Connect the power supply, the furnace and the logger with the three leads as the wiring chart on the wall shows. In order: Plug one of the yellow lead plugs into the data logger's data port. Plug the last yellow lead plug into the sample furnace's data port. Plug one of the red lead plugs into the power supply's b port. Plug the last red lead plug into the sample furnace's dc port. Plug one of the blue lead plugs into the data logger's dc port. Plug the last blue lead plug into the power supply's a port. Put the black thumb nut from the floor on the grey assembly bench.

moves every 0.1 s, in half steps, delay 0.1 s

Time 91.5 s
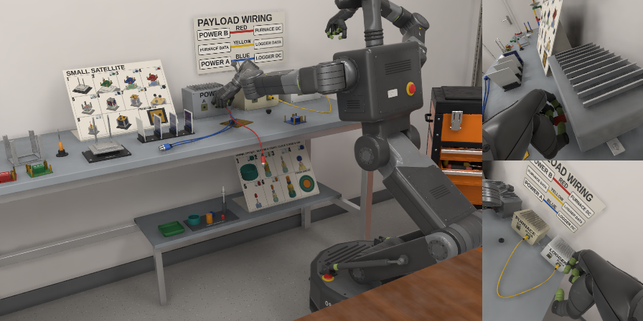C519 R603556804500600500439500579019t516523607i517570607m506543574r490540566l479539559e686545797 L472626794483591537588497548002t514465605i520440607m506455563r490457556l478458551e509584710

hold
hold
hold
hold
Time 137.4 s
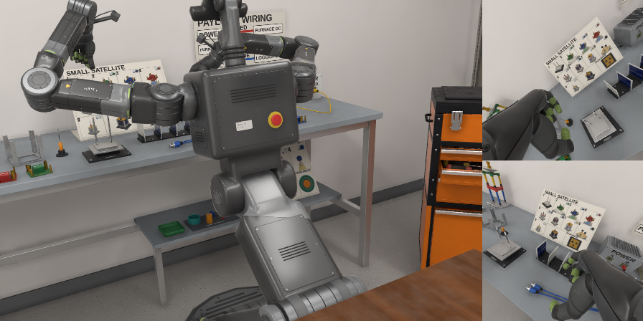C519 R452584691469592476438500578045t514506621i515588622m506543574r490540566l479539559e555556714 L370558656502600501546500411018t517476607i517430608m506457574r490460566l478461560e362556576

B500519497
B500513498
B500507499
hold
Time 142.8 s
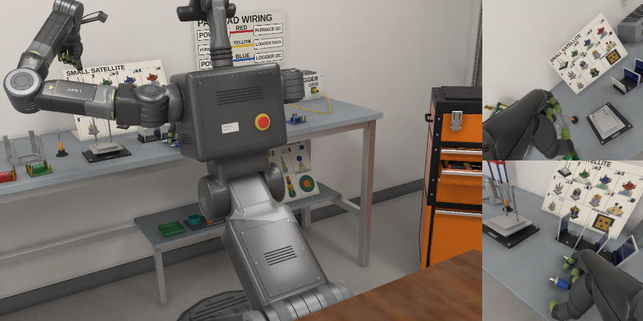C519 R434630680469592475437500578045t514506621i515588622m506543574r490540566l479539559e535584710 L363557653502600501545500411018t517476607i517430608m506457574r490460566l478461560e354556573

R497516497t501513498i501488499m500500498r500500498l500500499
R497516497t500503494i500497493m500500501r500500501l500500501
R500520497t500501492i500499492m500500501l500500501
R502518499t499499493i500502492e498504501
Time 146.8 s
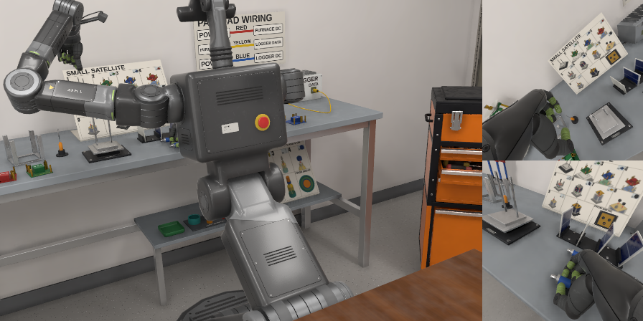C519 R433635680469592475437500578003t518533606i518558608m507545563r490542556l478542550e534586710 L363557653502600501546500411018t517476607i517430608m506457574r490460566l478461560e354556573

hold
R504480499500508500500
R504460499500520500500
R503446497500536500500t501513493i504483490r500501500
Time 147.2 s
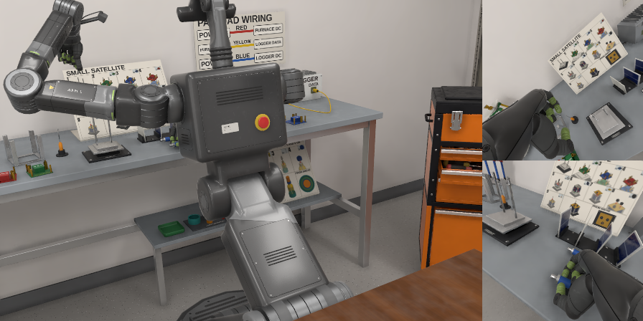C519 R433633680468592476440500580003t518533606i518558608m507545563r490542556l478542550e534586710 L363558653502600501546500411018t517476607i517430608m506457574r490460566l478461560e354556573

R506448500500548500500t500511494i503486491
R510450502500556500500t501513493i504484489
R512450508500558500500t501514492i504482488
R515452508500558500500t501515492e435470492
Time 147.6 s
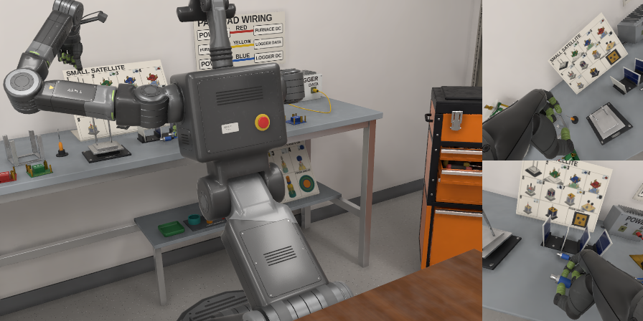C519 R434623681462592487469500595003t518533606i518558608m507545563r490543556l478542550e526583710 L363557653502600501546500411018t517476607i517430608m506457574r490460566l478461560e354556573

R515454508500558500500e434448490
R512452508502560499500e433428489
R512452511502560499500e436420483
R512452511502560499500e443418480
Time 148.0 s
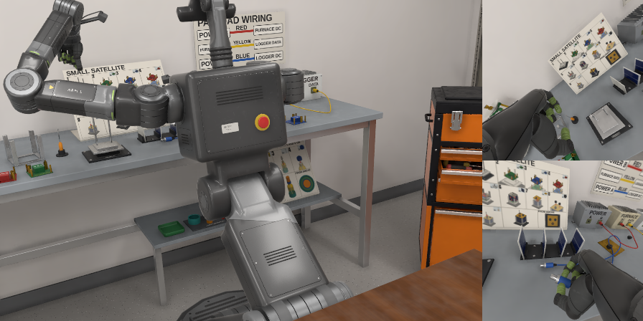C519 R436614684460592503509500600003t518533607i518558608m507545563r490543556l478542550e514574709 L363557653502600501546500411018t517476607i517430608m506457574r490460566l478461560e354556573

R513450510500560500500e451418476
R513450510499558498500e457412471
R512450511499558498500e462408464
R512450511502558499500e468404459
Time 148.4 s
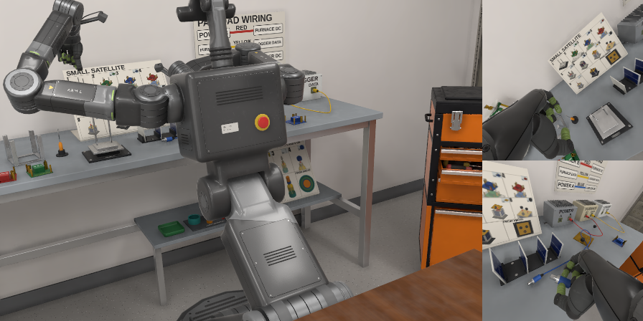C519 R438605687465592519547500588003t518533607i518558608m507545563r490543556l478542550e504558704 L363558653502600501546500411018t517476607i517430608m506457574r490460566l478461560e354556573

R512452511502558499500e474414457 Le500500497
R512456508500556500500e477426457
R509458508497552500500t502513493i504483489e481436459
R506462508500542500500t501509496i503487492m500501499r499500499e487450466
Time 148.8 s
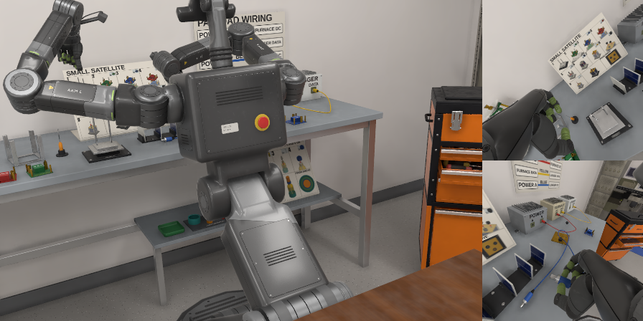C519 R440596689475592531578500563003t518533607i518558608m507545563r490543556l478542550e498540696 L363558653502600501546500411018t517476607i517430608m506457574r490460566l478461560e354556573

R506470508500530500500t500505497i502490494e491464474
R507484505500516500500
hold
Rm500500501
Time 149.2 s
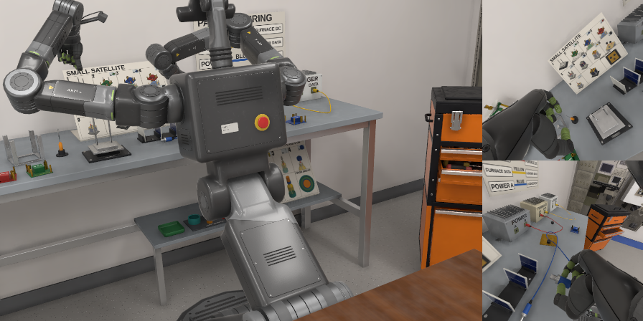C519 R441591691481592535588500548004t518533607i518558608m507546562r489543555l478542550e497532691 L363558653502600501546500411018t517476607i517430608m506457574r490460566l478461560e354556573

hold
hold
hold
hold
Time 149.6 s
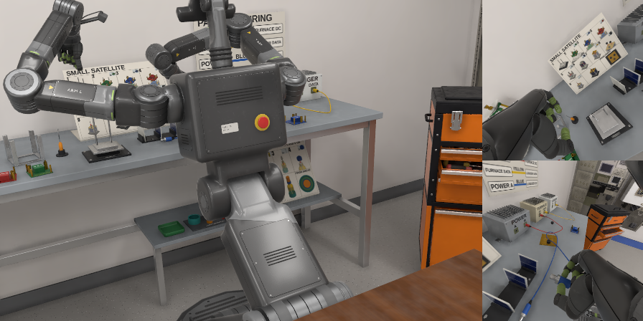C519 R441591691481592535588500548004t518533607i518558608m507546563r489543555l478542550e497532691 L363557653502600501546500411018t517476607i517430608m506457574r490460566l478461560e354556573

B500496500
B501490500
B503482500
B504475500
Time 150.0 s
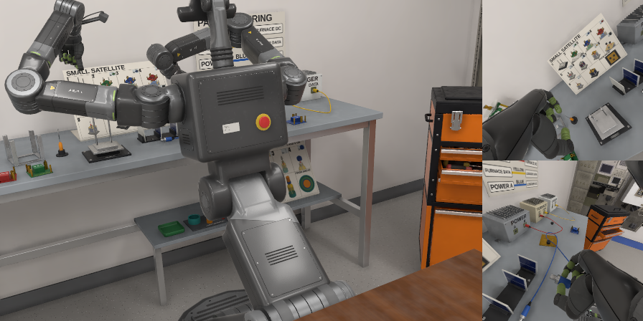C519 R443591692481592535588500548004t518533607i518558608m507546563r489543555l478542550e498533692 L365558654502600501546500411018t517476607i517430608m506457574r490460566l478461560e356556574

B504468501
B505461501
B506455501
B507449501
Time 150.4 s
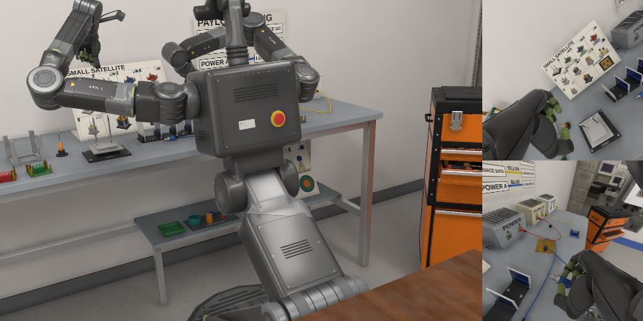C519 R455591701481592535588500548004t518533607i518558608m507546563r489543555l478542550e509533700 L377557662502600501546500411018t517476607i517430608m506457574r490460566l478461560e366556581

B507444501
B508439501
B508435501
B509431501
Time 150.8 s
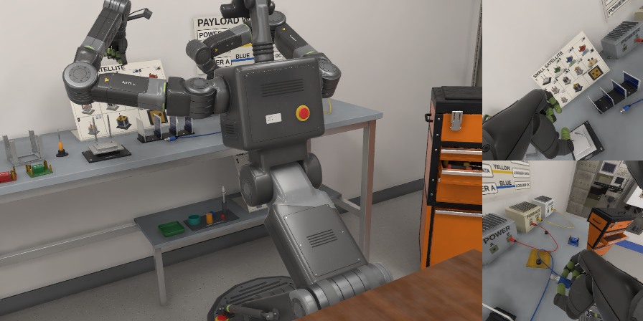C519 R475591714481592535588500548004t518533607i518558608m507546563r489543555l478542550e528533713 L397557676502600501546500411018t517476607i517430608m506457574r490460566l478461560e386556594

B509429501
B509428501
B509426501
B510426501
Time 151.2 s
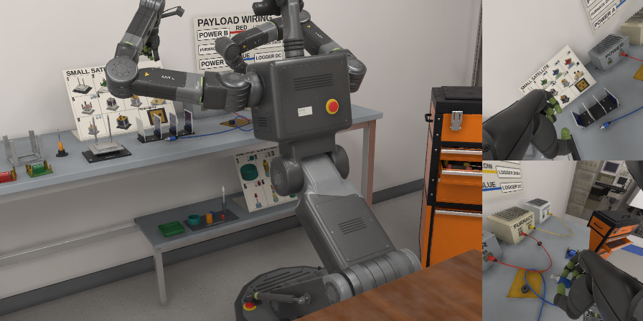C519 R500591731481592535587500549004t518533607i518558608m507546563r489543555l478542550e552533730 L422557693502600501546500411018t517476607i517430608m506457574r490460566l478461560e410556611

B510426501
B509429501
B509430501
B509433501
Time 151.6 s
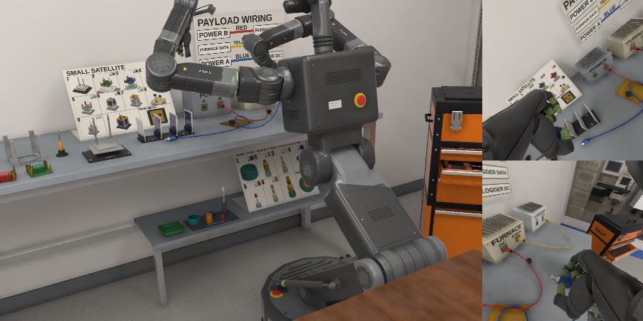C519 R525591749481592535587500549004t518533607i518558608m507546563r489543555l478542550e577533748 L447557710502600501546500411018t517476607i517430608m506457574r490460566l478461560e436556628

B508436501
B508441501
B507446501
B507451500
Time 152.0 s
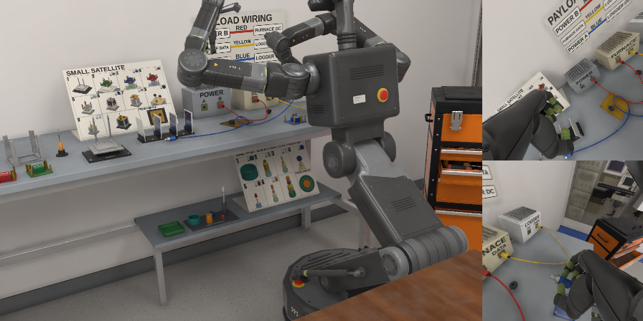C519 R546591764480592535587500549004t518533607i518558608m507546563r489543555l478542550e599533763 L469557725501600501547500412018t517476607i517430608m506457574r490460566l478461560e458556643

Rt500505498i502489493 B506456500
B505463501
B503470501
B503477500
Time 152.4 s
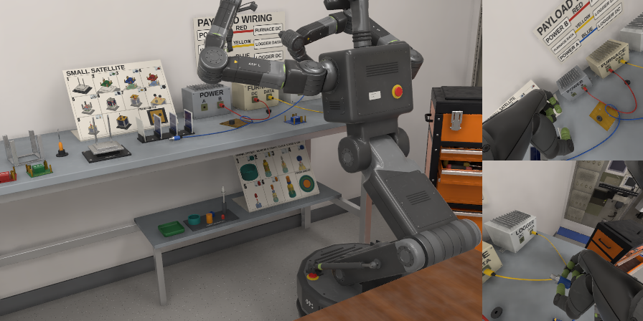C519 R561591775480592535587500549005t518532607i518558608m507546563r489543555l478542550e614533774 L483557735501600501547500412018t517476607i517430608m506457574r490460566l478461560e474556654

B502485500
B501492500
hold
hold
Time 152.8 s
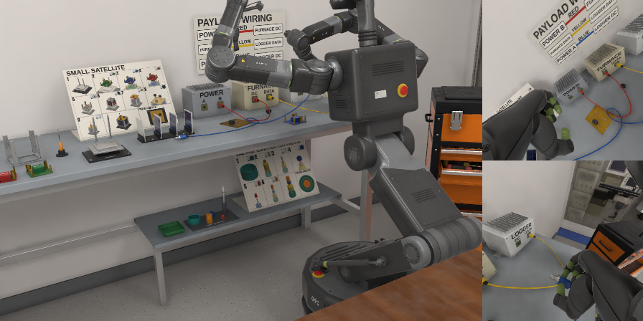C519 R565591778480592535587500549005t518532607i518558608m507546563r489543555l478542550e620533778 L488557738501600501547500412018t517476607i517430608m506457574r490460566l478461560e480556658

hold
hold
R506498500
hold
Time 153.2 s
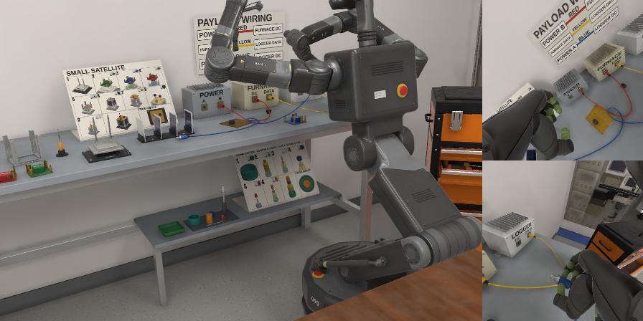C519 R565591777480592535587500549005t518532607i518558608m507546563r489543555l478542550e621533778 L487557738502600501547500412018t517476607i517430608m506457574r490460566l478461560e480556658

hold
hold
hold
hold
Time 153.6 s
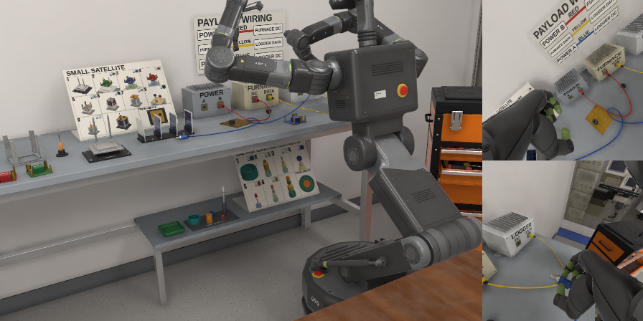C519 R565591777480592535587500549005t518532607i518558608m507546563r489543555l478542550e621533778 L487557738502600501547500412018t517476607i517430608m506457574r490460566l478461560e480556658

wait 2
R512502524500502500500e514484498 L507494499500504500500
R523508552498504501500e531468497 L510492499500510500500
R536514585497508500500e542456493 L513488502500514500500
R542520606497510500500t500508496i503488492e544474505 L512488505501516502500
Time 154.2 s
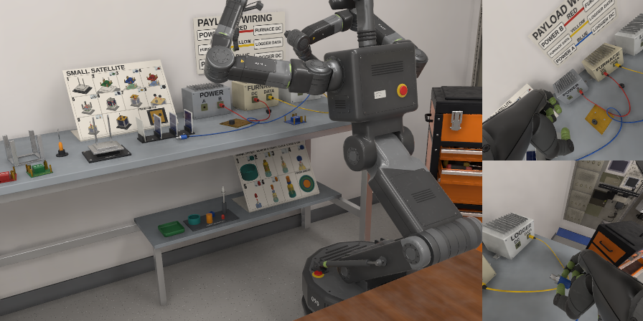C519 R567592782481592535588500548005t518532607i518558608m507546563r489543555l478542550e623530778 L488557738502600501544500410018t517476607i517430608m506457574r490460566l478461560e480556658

R543528616497512500500t500510495i503486491 L512488505501518502500
R539544614496512501500t500512494i503485490 L514488504500520500500
R534564602497510503500t501513493i502484489e526556546 L514486504500520500500
R531586592498510501500t501515492i503482487 L515486503500520500500
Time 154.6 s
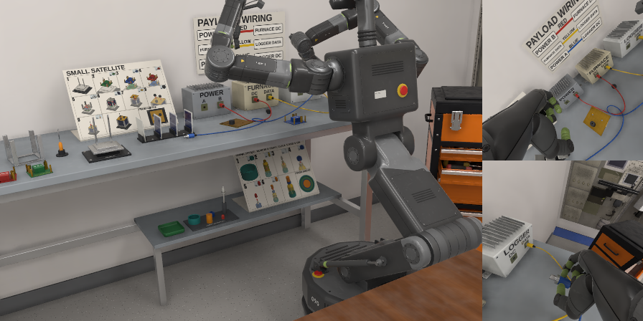C519 R575598804484593534591501541004t518532607i519558608m507546563r489543555l478542550e632529782 L490555739501600501533501406018t517476607i517430608m506457574r490460566l478461560e480556659

R523596583498510501500t501516492 L515486503500520500500
R515596582498512501500 L515486503500520500500
R500574574 L513486502500520500500
R486550561500506500500e475558511 L513488502500518500500
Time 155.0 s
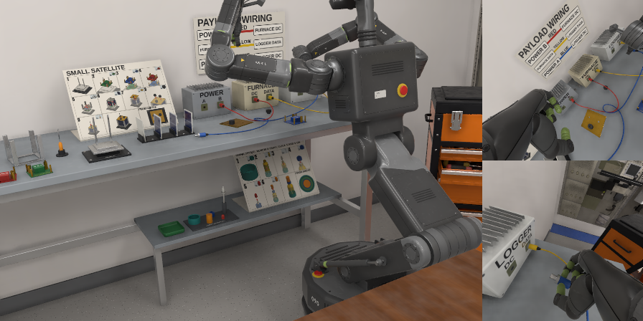C519 R579616822485593533594503534004t518532607i519558608m507546563r489543555l478542550e634542790 L492553740501600501520500402018t517476607i517430608m506457574r490460566l478461560e480555661

R481526545e477550507 L510490502500514500500
R483518533e481544506 L510490502500512500500
R491508521
hold
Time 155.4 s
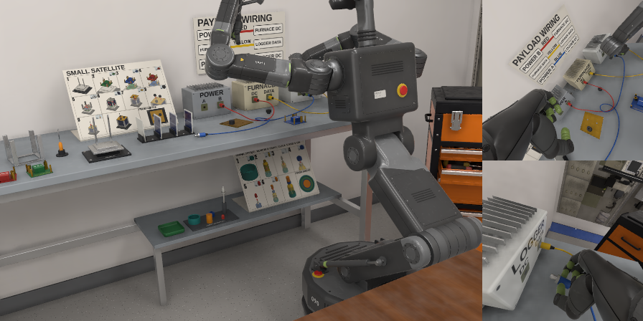C519 R576624832487593533595502532004t518532607i519558608m507546563r489543555l478542550e630552792 L494551741502600500509500400018t517476607i517430608m506457574r490460566l478461560e480555662

hold
hold
L503498497
R503496497497496500500
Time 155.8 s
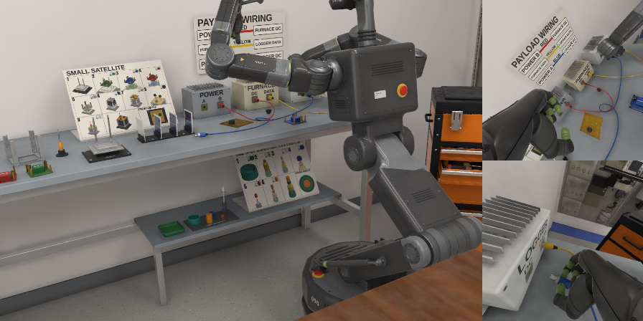C519 R575625833486593533595503532004t518532607i519558608m507546563r489543555l478542550e629554792 L494551741502600500508500400018t517476607i517430608m506457574r490460566l478461560e480555663

R503496497496492498500
R505494496492486496500
R507494496489480493500
R507492496488480495500
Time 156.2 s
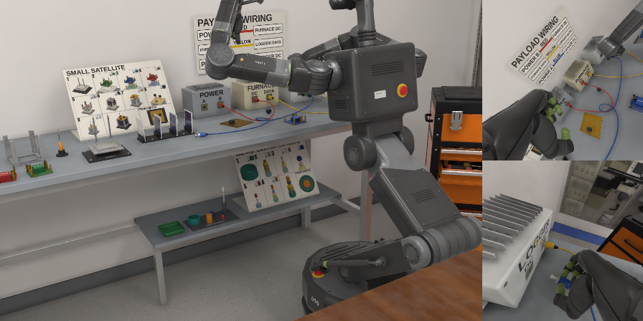C519 R576625833486594530593502536004t518532607i519558608m507546563r489543555l478542550e630553792 L494551741502600500508500400018t517476607i517430608m506457574r490460566l478461560e480555663

R506494495490484495500
R505496496495490497500
hold
hold
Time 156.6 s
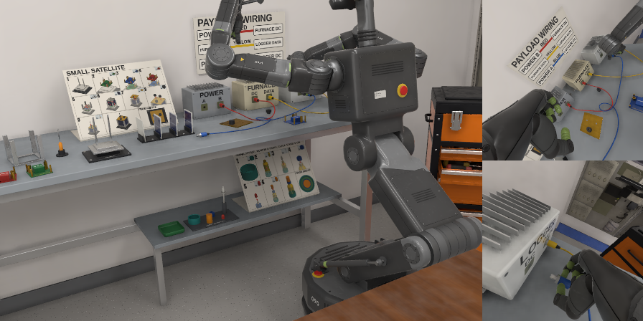C519 R576624832487597522588502547004t518532607i519558608m507546563r489543555l478542550e632552792 L494551741502600500508500400018t517476607i517430608m506457574r490460566l478461560e480555663

hold
R496498511
R491500523501498502500
R486500530504498502500
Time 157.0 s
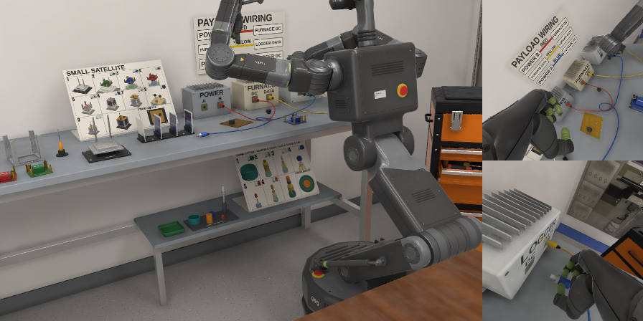C519 R576624832487597522588502547004t518532607i519558608m507546563r489543555l478542550e632552792 L494551741502600500508500400018t517476607i517430608m506457574r490460566l478461560e480555663

R488498529504498502500
R488498526
R489498525503498503500
R491498521
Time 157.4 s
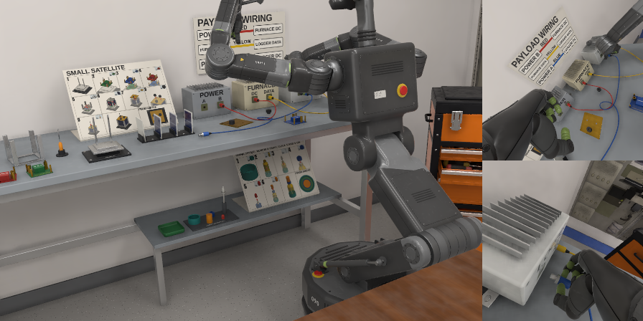C519 R573624838486596523588501548004t518532607i519558608m507546563r489543555l478542550e629554792 L494551741502600500508500400018t517476607i517430608m506457574r490460566l478461560e480555663

R493496516
R493496514
R493496511
R496498508
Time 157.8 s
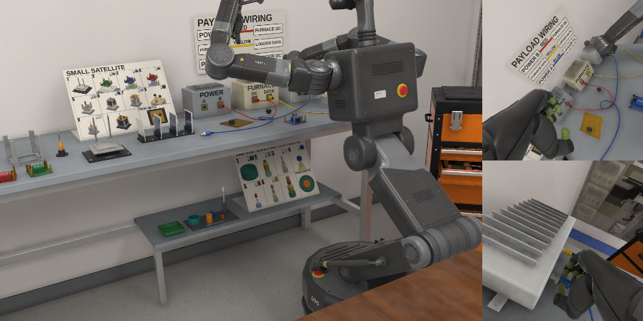C519 R571624842485596524587502549004t518532607i519558608m507546563r489543555l478542550e627556791 L494551741502600500508500400018t517476607i517430608m506457574r490460566l478461560e480555663

R498496507
hold
R498496504
hold
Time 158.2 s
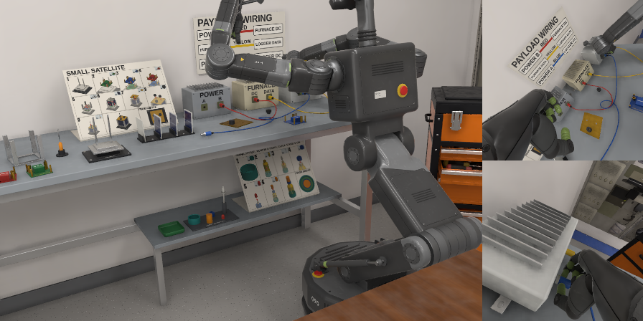C519 R570624844485596524587502549004t517533607i519558608m507546563r489543555l478542550e626556791 L494551741502600500508500400018t517476607i517430608m506457574r490460566l478461560e480555663

hold
hold
R500496503
R497496505
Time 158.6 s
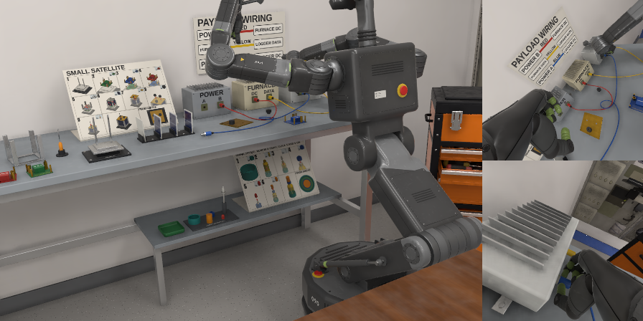C519 R570624844485596524587502549004t517533607i519558608m507546563r489543555l478542550e626557791 L494551741502600500508500400018t517476607i517430608m506457574r490460566l478461560e480555663

R495498510
R493498514
R493498516
R491496518
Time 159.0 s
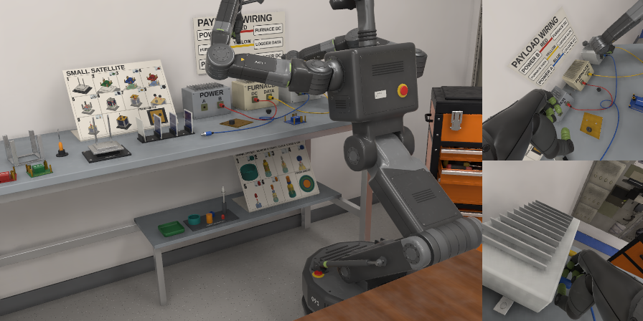C519 R570624845485596524587502548004t516533607i518558608m507546563r489543555l478542550e624558790 L494551741502600500508500400018t517476607i517430608m506457574r490460566l478461560e480555663

R492498515
R493496514
Rt504516491i504482489
hold
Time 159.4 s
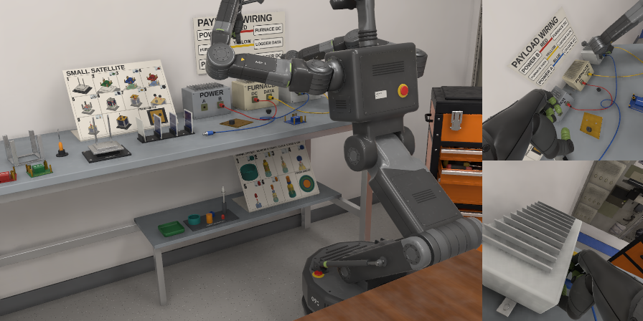C519 R569624846485596524588502548004t515533606i518558608m507546563r489543555l478542550e623559790 L495551740502600501508500400018t517476607i517430608m506457574r490460566l478461560e480555663

R498496507
R501496502
R500496500
hold
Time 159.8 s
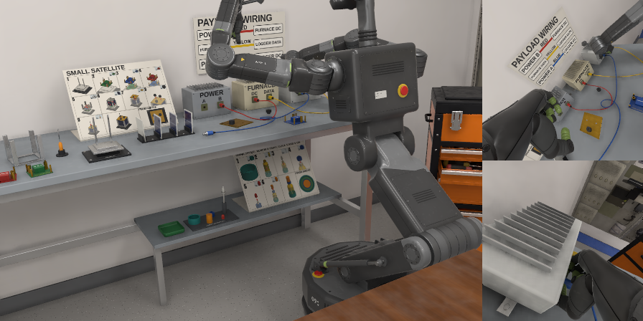C519 R569624846485596524587502548004t516533606i518558609m507546563r489543555l478542550e623558790 L494551741502600500508500400018t517476607i517430608m506457574r490460566l478461560e480555663

hold
hold
R502498499
R505498496
hold
